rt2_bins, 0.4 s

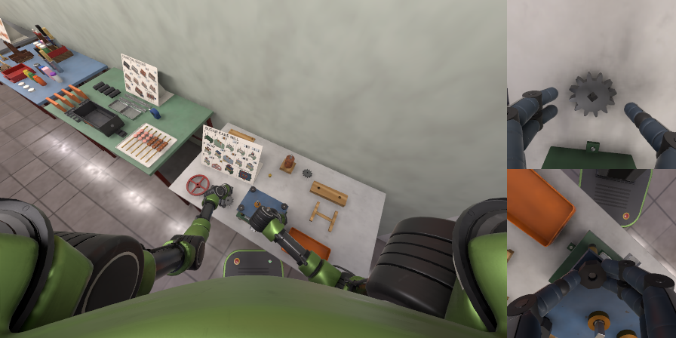R 279 -101 222, 0 0 -100, -26 97 0, 23, tips 0 -20 144, 12 20 146, -12 18 146. L 486 167 49, -1 0 -100, 88 -47 0, 79, tips 0 49 146, 12 -48 147, -12 -48 147. Base. Head 0 60. Camera 100 0 1094, 50 0 -87, 0 -100 0

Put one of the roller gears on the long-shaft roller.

0 129 128 128 128 128 130 191 128 117 131 128 138 130 128 137 130 127 128 111 128 128 128 93 128 128 128 128 128 128 128 128 128 128 128 128 128 128
